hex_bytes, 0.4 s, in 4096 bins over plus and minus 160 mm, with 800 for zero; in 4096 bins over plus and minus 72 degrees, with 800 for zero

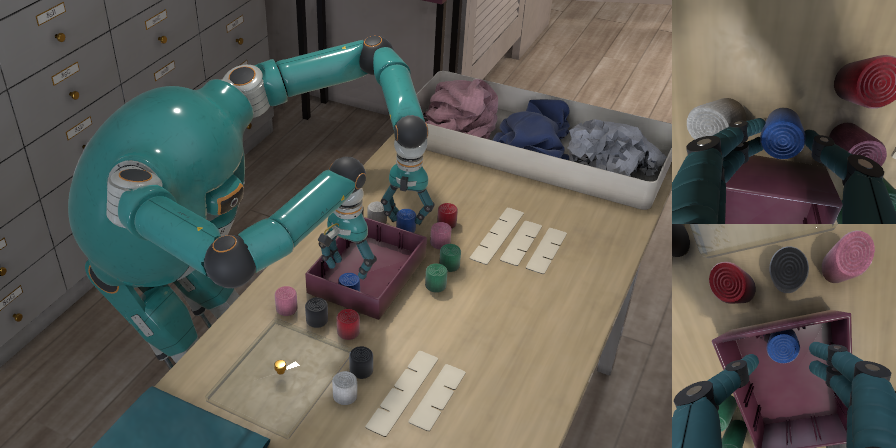R -2 1170 1352, -1 100 1, -79 -1 61, 55, tips 0 -37 145, 12 35 147, -12 36 147. L 138 1215 1580, -1 100 1, 93 2 -37, 39, tips 0 28 146, 12 -28 147, -12 -27 146. Base. Camera 1262, -1 62 79, 100 2 0

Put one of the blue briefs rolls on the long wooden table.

7FA7FF8338008008008F08008008008008008008008008007F8800811800800800CF38008248068007E18078007E2806800800800
